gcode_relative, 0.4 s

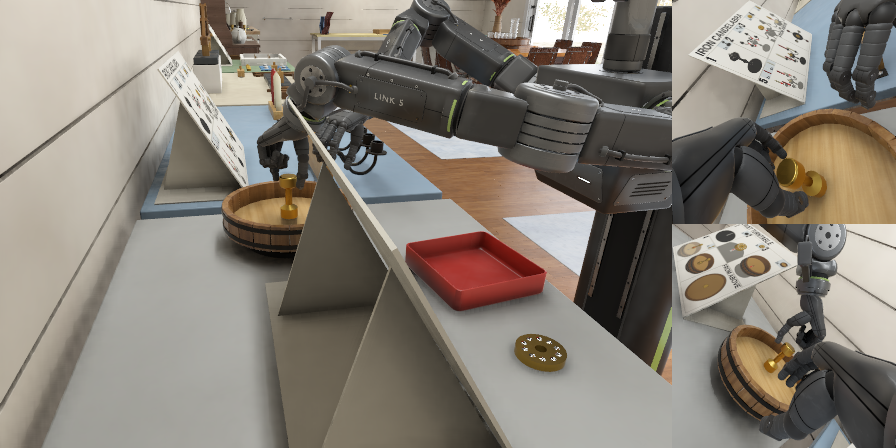R 549 -89 107, 27 21 -94, 74 58 34, 44, tips 13 11 105, 18 67 106, 4 67 105, -11 68 102, -23 70 92. L 657 -5 109, 0 0 -100, -58 82 0, 28, tips 13 -11 104, 13 -67 105, 6 -37 62, -8 -33 56, -18 -32 50. Base. Camera 758 753 366, -22 -89 -41, -97 23 1

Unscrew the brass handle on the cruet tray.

T1 G91 G1 X0.0 Y0.0 Z0.0 A0.0 B0.0 C0.0 S43.9
T2 G91 G1 X0.2 Y-0.3 Z-0.1 A0.0 B0.0 C0.0 S21.0
T2 M100 (thumb) -0.1 -4.5 -0.1
T2 M100 (index) -0.7 5.0 0.0
